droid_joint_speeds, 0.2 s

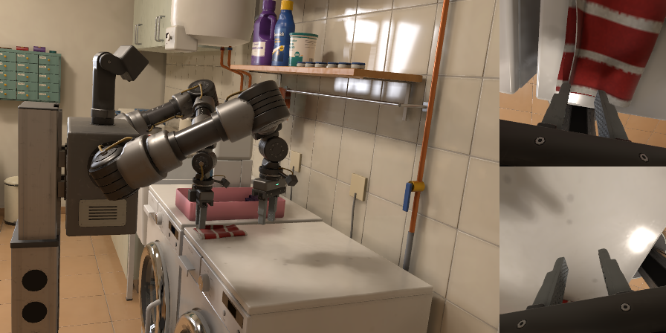R joints 123 22 -115 107 -70 26 48, 505 -168 973, 0 0 -100, -82 -58 0, 41. L joints 118 7 -115 129 -57 9 29, 376 80 884, 0 0 -100, 1 -100 0, 33. Torso joints 637. Base. Camera -46 -1429 1375, 35 92 -18, 94 -34 8

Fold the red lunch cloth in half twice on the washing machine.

[0.00, 0.00, 0.00, -0.01, 0.00, 0.00, 0.00, 0.63, -0.05, 0.01, -0.03, 0.01, 0.00, -0.06, -0.01, 0.70, 0.000, 0.000, 0.000, 0.00]
